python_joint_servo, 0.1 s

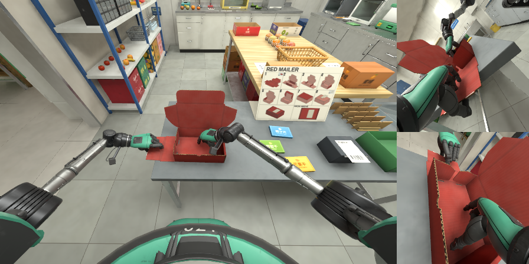R joints 32 29 -51 93 44 -52 -8, 472 -35 15, 2 1 -100, 63 77 2, 64, tips 14 -9 124, 14 96 126, 6 45 63, -11 43 56, -22 42 51. L joints 29 38 -34 57 118 -72 -117, 472 217 -10, 20 -45 -87, 2 89 -45, 28, tips 16 -17 107, 16 -77 108, 6 -43 74, -10 -40 66, -21 -39 60. Torso joints 313. Base. Head 0 47. Camera 101 1 584, 64 1 -77, 1 -100 0
right.servo_j([0.553, 0.509, -0.888, 1.616, 0.774, -0.916, -0.138])
right.gripper.move(0.064)
right.move_thumb(0.014, -0.009, 0.124)
right.move_index(0.014, 0.096, 0.126)
right.move_middle(0.006, 0.045, 0.063)
right.move_ring(-0.011, 0.043, 0.056)
right.move_little(-0.022, 0.042, 0.051)
left.servo_j([0.505, 0.664, -0.599, 0.994, 2.061, -1.249, -2.035])
left.gripper.move(0.028)
left.move_thumb(0.016, -0.017, 0.107)
left.move_index(0.016, -0.077, 0.108)
left.move_middle(0.006, -0.043, 0.074)
left.move_ring(-0.010, -0.040, 0.066)
left.move_little(-0.021, -0.039, 0.060)
torso.move(0.313)
base.move(0.000, 0.000, 0.000)
head.move(0.008, 0.820)

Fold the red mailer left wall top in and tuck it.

right.servo_j([0.543, 0.500, -0.899, 1.572, 0.776, -0.891, -0.159])
right.gripper.move(0.050)
right.move_thumb(0.016, 0.008, 0.127)
right.move_index(0.015, 0.084, 0.128)
right.move_middle(0.006, 0.044, 0.063)
left.servo_j([0.511, 0.659, -0.602, 0.991, 2.057, -1.247, -2.030])
left.move_middle(0.006, -0.043, 0.075)
torso.move(0.312)
